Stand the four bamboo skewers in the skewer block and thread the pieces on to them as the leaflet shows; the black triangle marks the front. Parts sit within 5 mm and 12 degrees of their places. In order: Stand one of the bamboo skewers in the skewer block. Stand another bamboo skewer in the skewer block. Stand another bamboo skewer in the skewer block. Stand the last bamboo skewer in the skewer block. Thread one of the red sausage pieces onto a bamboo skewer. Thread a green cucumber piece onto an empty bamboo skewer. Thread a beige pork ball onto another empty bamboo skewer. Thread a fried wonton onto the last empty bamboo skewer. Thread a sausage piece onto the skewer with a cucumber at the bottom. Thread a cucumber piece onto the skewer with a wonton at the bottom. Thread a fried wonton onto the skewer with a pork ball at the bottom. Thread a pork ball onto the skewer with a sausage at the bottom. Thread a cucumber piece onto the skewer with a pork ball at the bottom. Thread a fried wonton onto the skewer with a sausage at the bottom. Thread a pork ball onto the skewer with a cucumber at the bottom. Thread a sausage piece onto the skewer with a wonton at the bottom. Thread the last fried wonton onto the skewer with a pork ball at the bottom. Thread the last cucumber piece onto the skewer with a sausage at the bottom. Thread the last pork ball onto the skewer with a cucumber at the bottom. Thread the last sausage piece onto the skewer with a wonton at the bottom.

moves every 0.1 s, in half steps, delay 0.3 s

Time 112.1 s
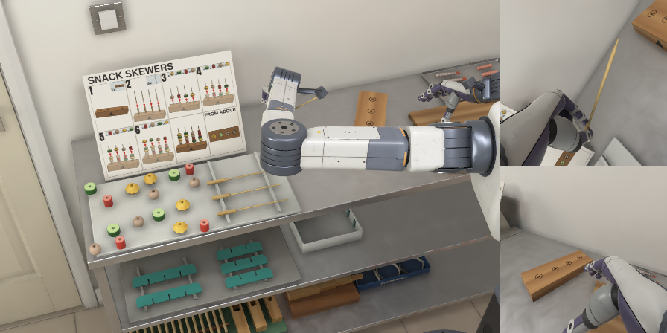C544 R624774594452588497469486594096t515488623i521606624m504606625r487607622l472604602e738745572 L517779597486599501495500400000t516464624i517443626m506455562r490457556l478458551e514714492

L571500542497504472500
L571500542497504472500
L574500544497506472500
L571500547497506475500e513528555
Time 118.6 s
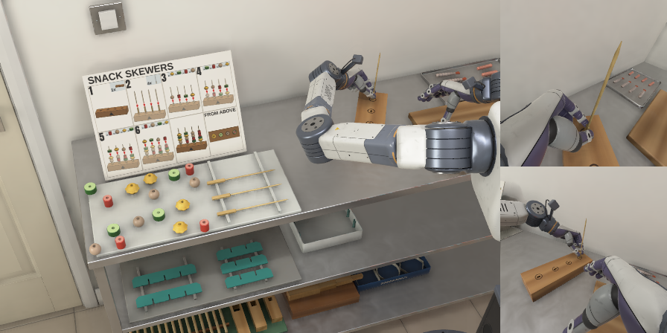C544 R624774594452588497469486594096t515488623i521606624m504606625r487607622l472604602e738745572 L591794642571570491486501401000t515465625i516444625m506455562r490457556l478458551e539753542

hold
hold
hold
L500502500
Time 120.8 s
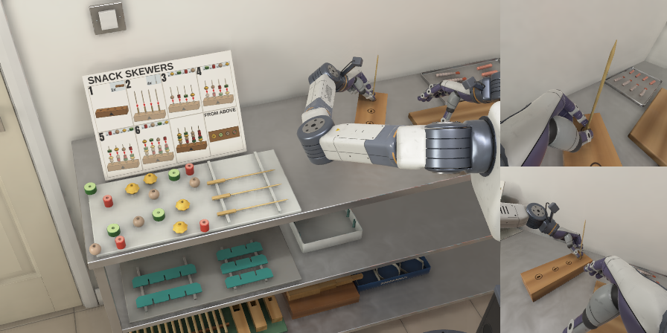C544 R624774594452588497469486594096t515488623i521606624m504606625r487607622l472604602e738745572 L590795642570570491486501401000t515464625i516444626m506455562r490457556l478458551e540754542

L500502500
L500504500
L500506500
L500506500
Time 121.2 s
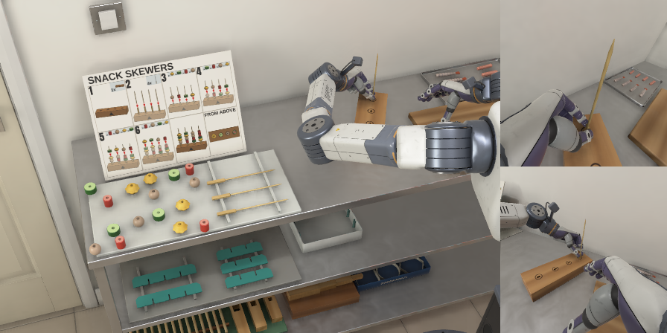C544 R624774594452588497469486594096t515488623i521606624m504606625r487607622l472604602e738745572 L590795642570570491486501401000t515464625i516444626m506455562r490457556l478458551e540754542

L500504500
hold
L500504500
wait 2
Lt500495499i501505499
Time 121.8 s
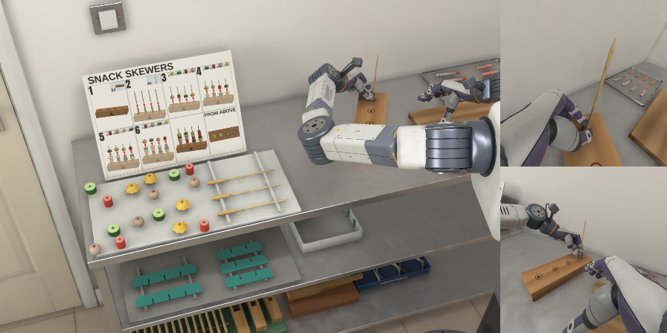C544 R624774594452588497469486594096t515488623i521606624m504606625r487607622l472604602e738745572 L590796642571570491486501401000t515464625i516444626m506455562r490457556l478458551e540755542

Lt499500500i500500501
Lt500502500i500498500
Lt500504500i499496499
Lt500508499i499491498m500500502r500501502l500501501
Lt500509499i499491499m500501507r501504503l501503503
Lt500506500i500495500m500501505r500501505l501502505
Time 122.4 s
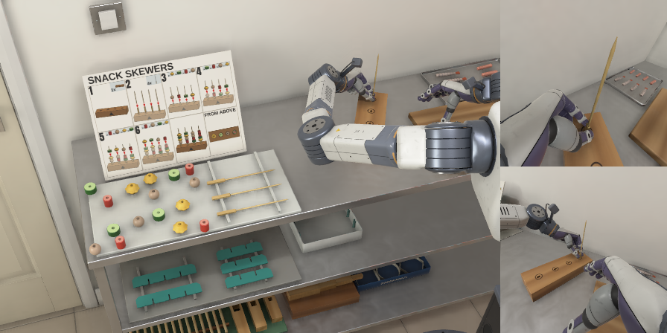C544 R624774594452588497469486594096t515488623i521606624m504606625r487607622l472604602e738745572 L590796642570570491486501401001t515465625i516442627m506455562r490457556l478458551e540755542

Lt500501500m500502505r500501504
Lt500498500m500502504r500500506
Lr500501505l500499503
Lm500500502
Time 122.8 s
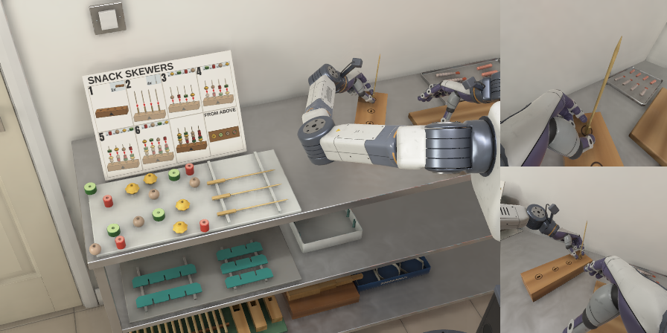C544 R624774594452588497469486594096t515488623i521606624m504606625r487607622l472604602e738745572 L590797642570570491486501401014t515474624i515434625m506456568r490460559l479461554e540755542

Lm500499502r500500502l500500502
Ll500500501
L494498503
L482492507m500499502l500500501e497490506
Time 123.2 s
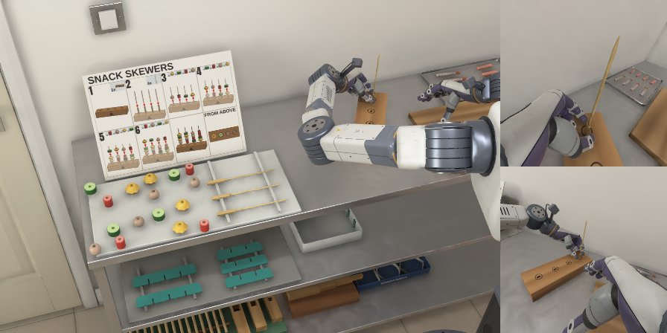C544 R624774594452588497469486594096t515488623i521606624m504606625r487607622l472604602e738745572 L590797642570570491486501401011t515472624i516434625m506458571r490460565l478460558e540755542

L465484510
L446478509
L436476499501500501500l501501501
L430474480500500506500
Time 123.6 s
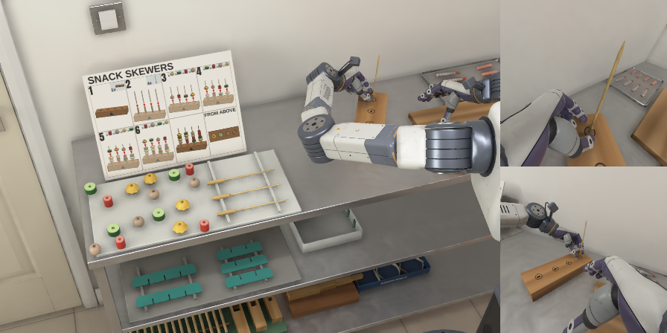C544 R624774594452588497469486594096t515488623i521606624m504606625r487607622l472604602e738746572 L588795643571570491486501401011t515472624i516434625m506457573r490460566l478460559e540754543

L430474463500498511500
L433472451502496518500
L436474443502494524500
L436476437502494530500e441446429
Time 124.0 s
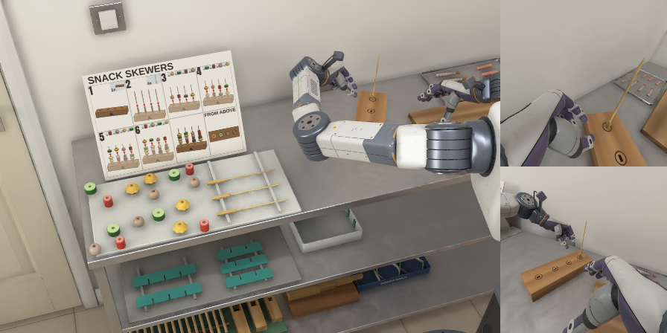C544 R624774594452588497469486594096t515488623i521606624m504606625r487607622l472604602e738746573 L574790642568572491486501401011t515472624i516434625m506457574r490460566l479461560e537751541

L437478433502492533500
L441480431503492534500
L444484429502492535500
L444486429500492537500
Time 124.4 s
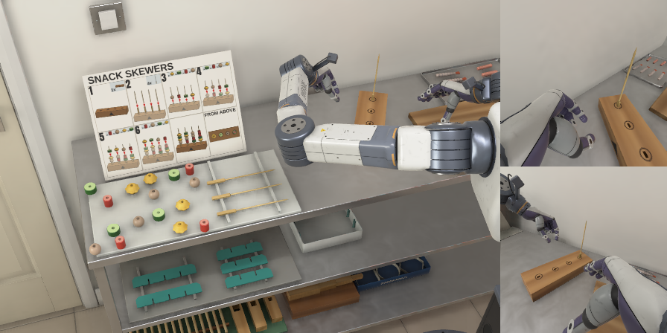C544 R624774594452588497469486594096t515488623i521606624m504606625r487607622l472604602e738746573 L559785629553585496491501400011t515472624i516434625m506457574r490460566l479461560e525742528

L441490431499492535500
L440492436499494533500
L440496441499494533500
L438500443498492531500
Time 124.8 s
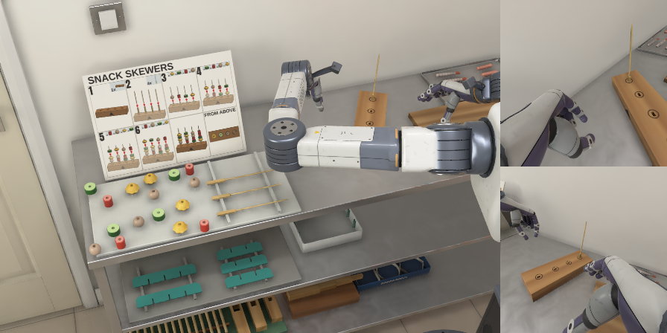C544 R624774594452588497469486594096t515488623i521606624m504606625r487607622l472604602e738746573 L546782614529596500497500400011t515472624i516434625m506457574r490460566l479461560e517730511

L438504443498492531500
L438504440496492533500
L440504441495490534500
L437506444495490534500
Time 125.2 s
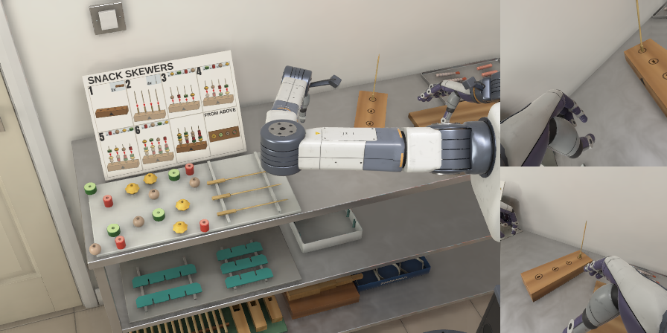C544 R624774594452588497469486594096t515488623i521606624m504606625r487607622l472604602e738746573 L532782601505600500503500400011t515472624i516434625m506457574r490460566l479461560e514720498

L436510446495490534500
L436512446495490534500
L436514446495490534500
L434516447495488534500
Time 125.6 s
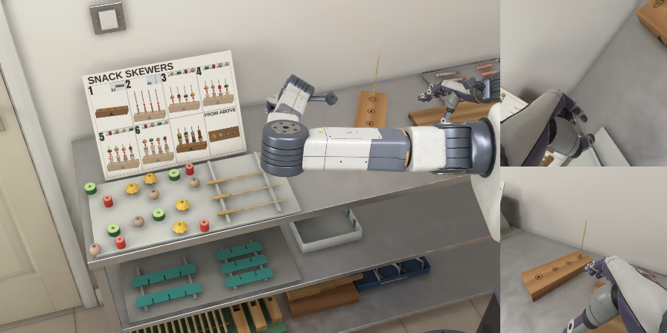C544 R624774594452588497469486594096t515488623i521606624m504606625r487607622l472604602e738746573 L517783588480598496511498401011t515472624i516434625m506457574r490460566l479461560e514712488

L437518450496490533500
L439518451495492531500
L439518454495492528500
L441520460496492524500
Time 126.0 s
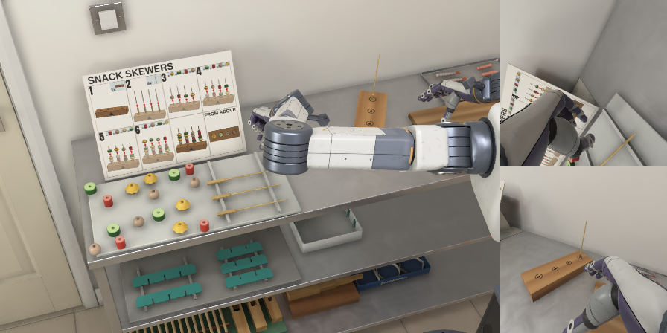C544 R624774594452588497469486594096t515488623i521606624m504606625r487607622l472604602e738746573 L500787575454588490520499402011t515472624i516434625m506457574r490460566l479461560e516705482

L442528463496494524500
L442538465495496523500
L450550474496496518500
L459560479497498511500
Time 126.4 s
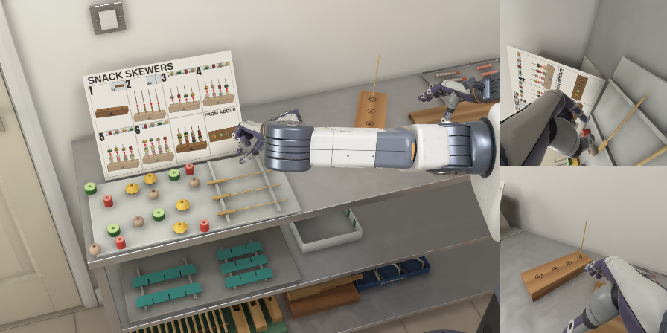C544 R624774594452588497469486594096t515488623i521606624m504606625r487607622l472604602e738746573 L488790566440579484525500403011t515472624i516434625m506457574r490460566l479461560e516704481

L473556488497500506500
L487544493
L497528497
L500510500
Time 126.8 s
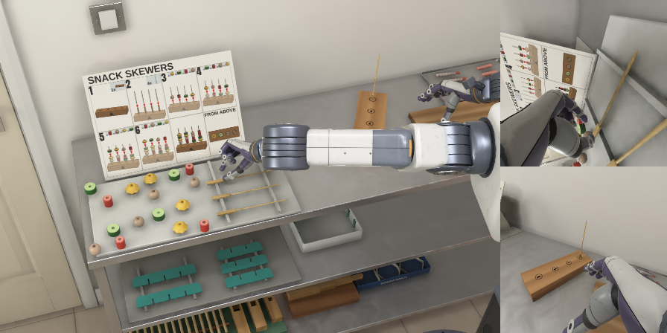C544 R624774594452588497469486594096t515488623i521606624m504606625r487607622l472604602e738746573 L478801560432571481527500404011t515472624i516434625m506457574r490460566l479461560e515708484

L501502501
hold
hold
Lt500496500i500504500
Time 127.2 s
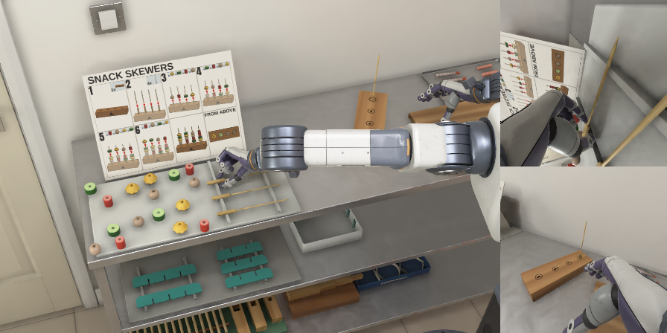C544 R624774594452588497469486594096t515488623i521606624m504606625r487607622l472604602e738746573 L477806560432571481527500404011t515472624i516434625m506457574r490460566l479461560e515711487

hold
Lt500496500i500505500
Lt500497500i500505500
Lt500497500i500505500
Lt500497500i501505500
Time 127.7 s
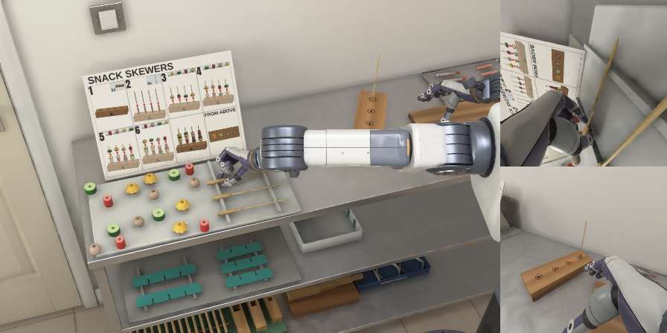C544 R624774594452588497469486594096t515488623i521606624m504606625r487607622l472604602e738746573 L477806560432571481527500404006t515468624i516438625m506457574r490460566l479461560e514711487

Lt500497500i501505500
Lt499498500i500502500
Lt500497499i500504498l500500499
Lt501492498i501508497m500500497r500500497l500500497
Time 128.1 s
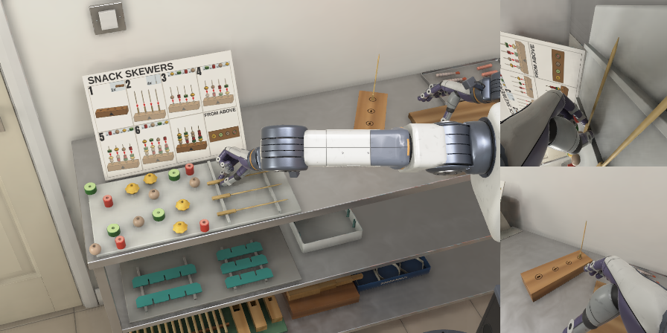C544 R624774594452588497469486594096t515488623i521606624m504606625r487607622l472604602e738746573 L477806560432571481527500404001t515466624i516443626m506457574r490460566l479461560e515711487

Lt501492497
Lt501491497i501508497m500500497r500500497l501500497
Lm500500497r500500497l501499497
L500496500t501492498m500500497r500500497
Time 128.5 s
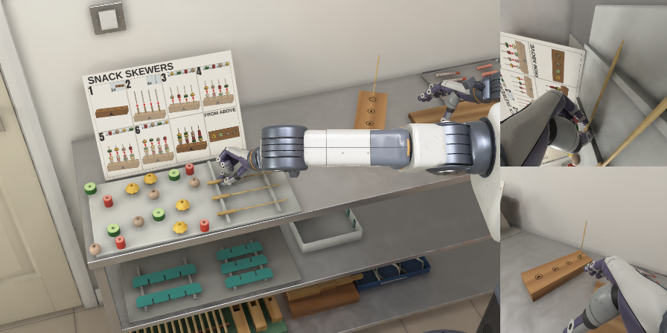C544 R624774594452588497469486594096t515488623i521606624m504606625r487607622l472604602e738746573 L477806560432571481527500404000t515465624i516444625m506457573r490460564l479461558e515711487

L500488500m500500497r500500497l500500498
L501478501m500500497r500500497l500500498
L503466503
L510454507i501508498m500500497r500499497l500499498
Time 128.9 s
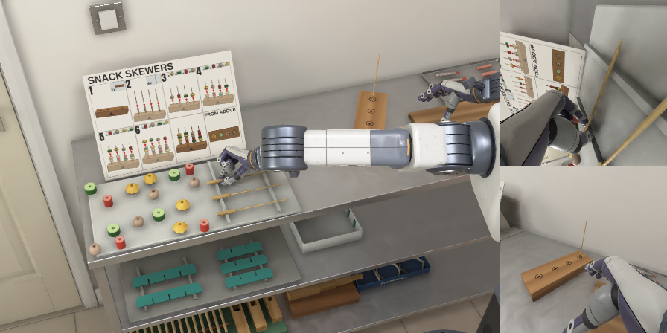C544 R624774594452588497469486594096t515488623i521606624m504606625r487607622l472604602e738746573 L477805560432571481527500404000t515465624i516444625m507457569r490460561l479460555e515711487

L523448511
L531450517m500500497
L536460521500500497500m500499498r499499499l500499499
L538468524501502493500e501502490
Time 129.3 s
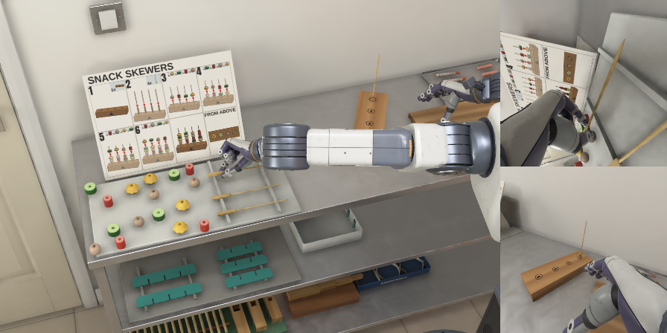C544 R624774594452588497469486594096t515488623i521606624m504606625r487607622l472604602e738746573 L478797561432571481527500404000t515465624i516444625m507456566r490460558l479460552e515707484

L541470526503504486500
L544472529504506482500m500499499r500498499l500499499
L548474530504508476500
L553476532505510472500
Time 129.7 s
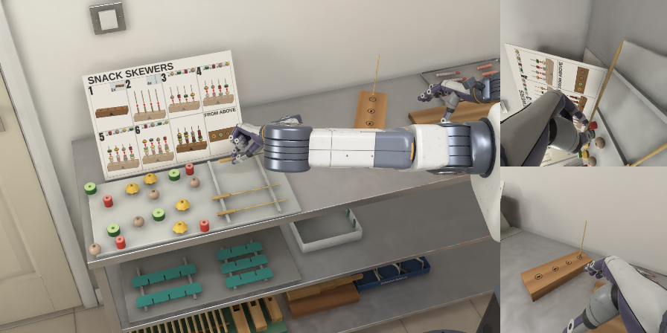C544 R624774594452588497469486594096t515488623i521606624m504606625r487607622l472604602e738746573 L487789566434573482526499403000t515465624i516444626m507455563r490459557l478459551e516706482

L554476533507512467500
L553480535505512466500
L554484536505512466500
L556486540507512465500
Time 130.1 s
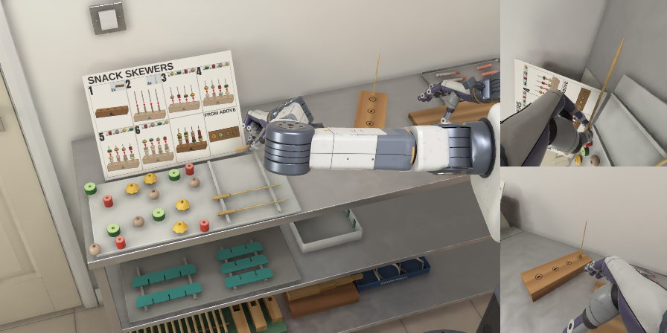C544 R624774594452588497469486594096t515488623i521606624m504606625r487607622l472604602e738746573 L498783573448585489519499402000t515465624i516444626m507455563r490457556l478458551e516704480

L554488539505510463500
L554490539504510465500
L553494538504510467500
L554496536502508469500
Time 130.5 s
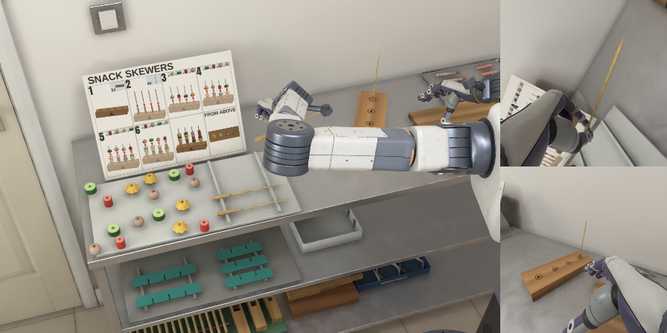C544 R624774594452588497469486594096t515488623i521606624m504606625r487607622l472604602e738746573 L511780581471596496510499400000t515465624i516444626m507455563r490457556l478458550e516705481

L554498539502506472500
L554500542501506473500
L559502546500508475500
L559500549500508475500
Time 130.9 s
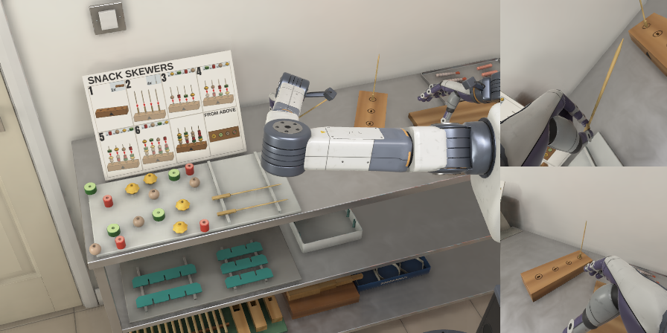C544 R624774594452588497469486594096t515488623i521606624m504606625r487607622l472604602e738746573 L524779590495600500503500400000t515465624i516444626m507455563r490457556l478458550e515709486

L559500552500506475500
L557502553498506476500
L559502554498506476500e506538559
L559504554498504476500
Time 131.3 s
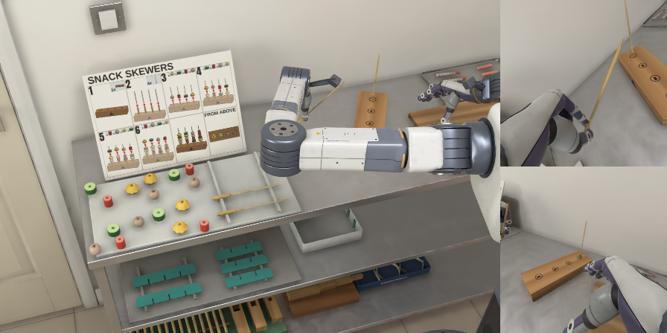C544 R624774594452588497469486594096t515488623i521606624m504606625r487607622l472604602e738746573 L537779600514599499498500400000t515465624i516444626m507455563r490457556l478458550e514717494

L557506556500504477500
L557510553498506476500
L559504552498506476500t502492498
L560502547500504477500
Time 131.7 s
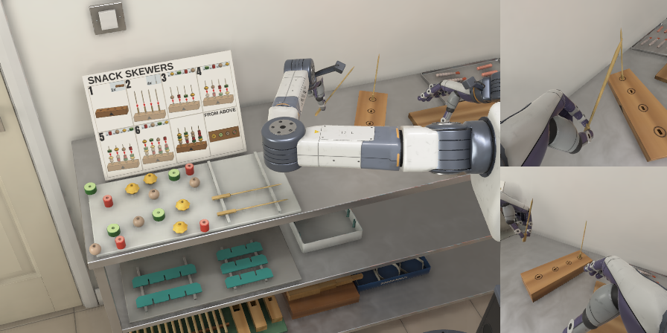C544 R624774594452588497469486594096t515488623i521606624m504606625r487607622l472604602e738746573 L550779612532595497494499400000t515465624i516444626m507455563r490457556l478458550e515726507

L563502542500504477500
L561504535500504477500
L561504532497504477500
L561508526498504479500
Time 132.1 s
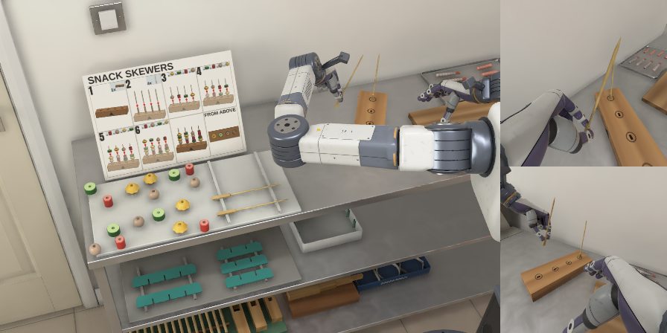C544 R624774594452588497469486594096t515488623i521606624m504606625r487607622l472604602e738746573 L564780622548588494489499401000t516465624i516444626m507455563r490457556l478458550e520734519

L558514518500504480500
L551518505498502482500
L541518495497502486500
L531516491498502490500
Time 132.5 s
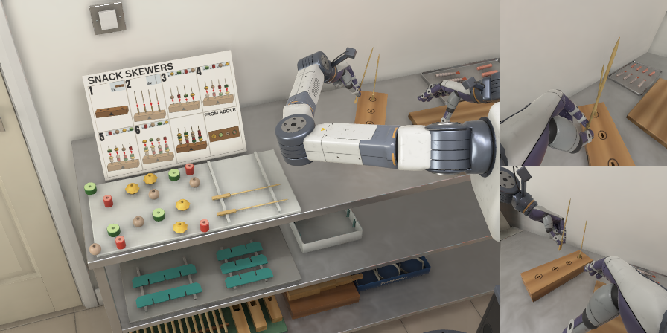C544 R624774594452588497469486594096t515488623i521606624m504606625r487607622l472604602e738746573 L578781629561579491486500401000t516465624i516444626m507455563r490457556l478458550e525741528

L523514491498502493500
L514510494
L507506498500500497500
hold
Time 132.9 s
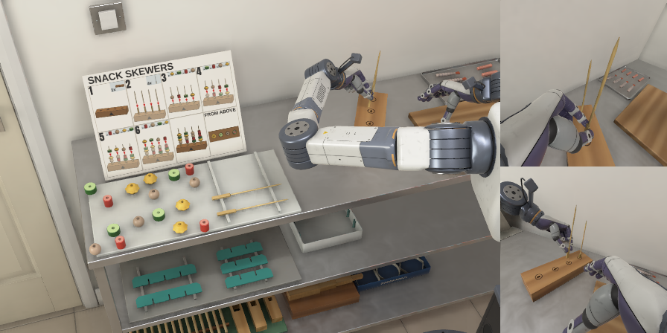C544 R624774594452588497469486594096t515488623i521606624m504606625r487607622l472604602e738746573 L586784628568572489484500401000t516465624i516444626m507455563r490457556l478458550e528746530

hold
hold
L499502501
L499504501503500500500
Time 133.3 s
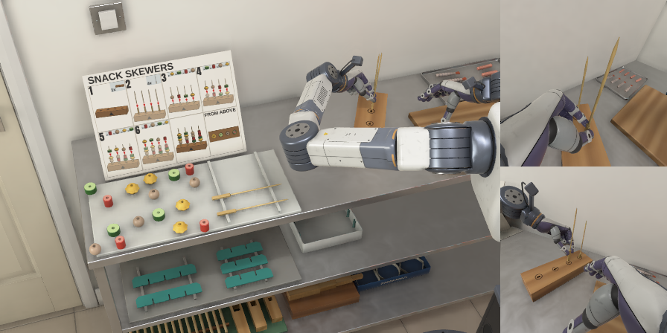C544 R624774594452588497469486594096t515488623i521606624m504606625r487607622l472604602e738746573 L588785627570571489484500401000t516465624i516444626m507455563r490457556l478458550e528748530

L499508501504500499500
L497510503503502497500
L497512503503502497500
L499508501503500497500
L500504500
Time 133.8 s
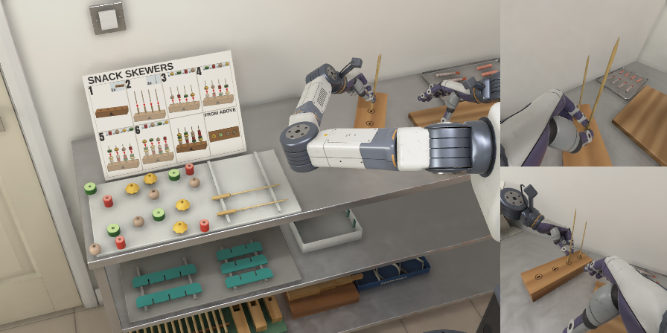C544 R624774594452588497469486594096t515488623i521606624m504606625r487607622l472604602e738746573 L587787628570571490484502401000t516465624i516444626m507455563r490457556l478458550e528748529

hold
hold
L501502499
L503504497
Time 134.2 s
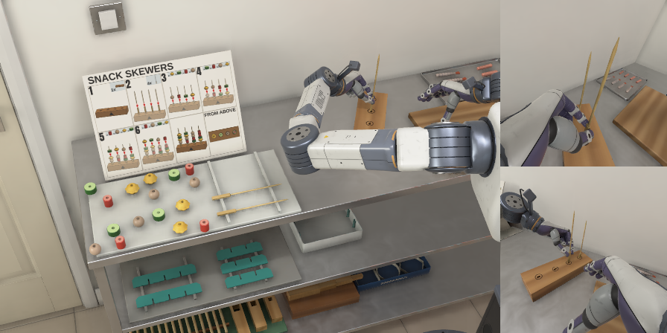C544 R624774594452588497469486594096t515488623i521606624m504606625r487607622l472604602e738746573 L587788628571570491483504401000t516465624i516444626m507455563r490457556l478458550e529750529

hold
hold
hold
L501500501
hold
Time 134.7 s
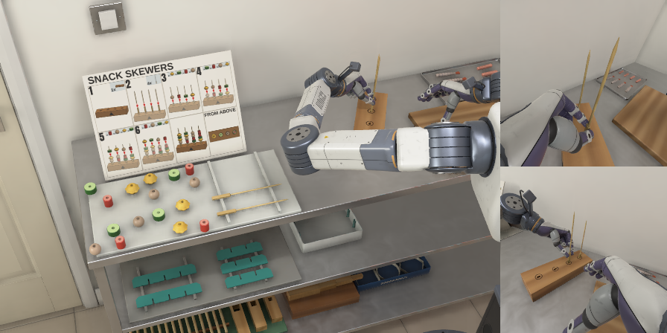C544 R624774594452588497469486594096t515488623i521606624m504606625r487607622l472604602e738746573 L587789628571570491483504401000t516465624i516444626m507455563r490457556l478458550e529750529

L499502501
L499506501
L500508500
L500506500
L500504500
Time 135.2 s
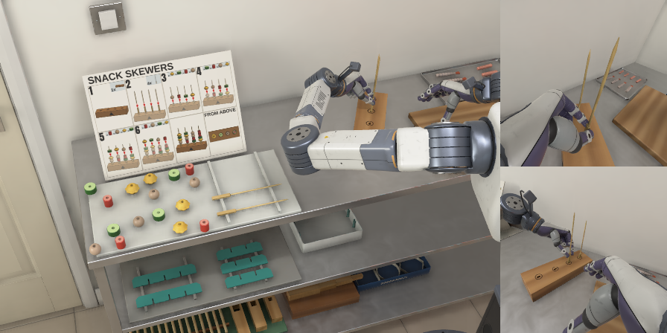C544 R624774594452588497469486594096t515488623i521606624m504606625r487607622l472604602e738746573 L587789628571570491483504401000t516465624i516444626m507455563r490457556l478458550e529750529

hold
hold
hold
L500502500
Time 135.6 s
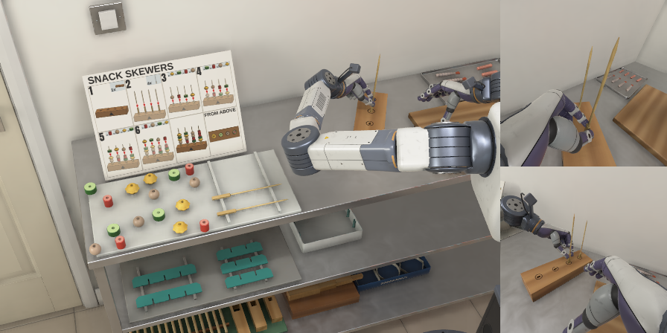C544 R624774594452588497469486594096t515488623i521606624m504606625r487607622l472604602e738746573 L588790628571570491483504401000t516465624i516444626m507455563r490457556l478458550e529751529

L500506500
L500512500
L500514500
L500516500
L500518500e503502503
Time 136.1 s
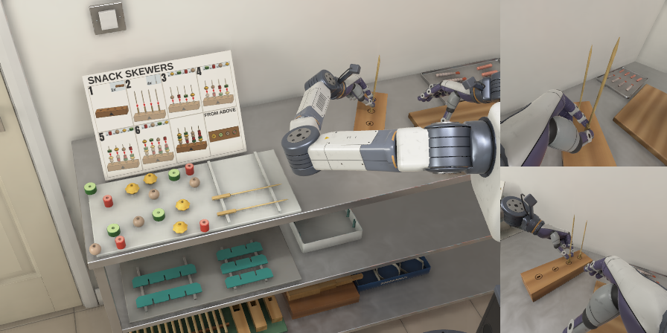C544 R624774594452588497469486594096t515488623i521606624m504606625r487607622l472604602e738746573 L588791628571570491483504401000t516465624i516444626m507455563r490457556l478458550e529751529

L501518499
L500516500
L501514499
L500508500
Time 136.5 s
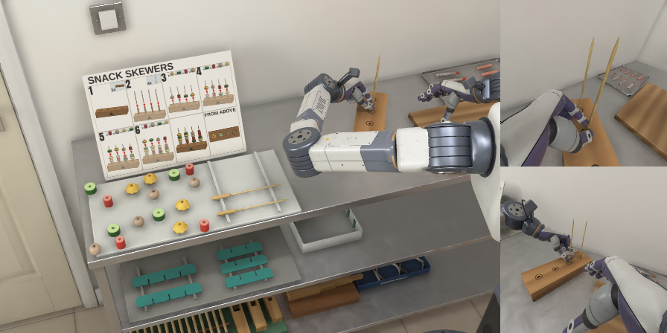C544 R624774594452588497469486594096t515488623i521606624m504606625r487607622l472604602e738746573 L588794628571570491483504401000t516465624i516444626m507455563r490457556l478458550e530752529

L500506500
Lt499492497
hold
hold
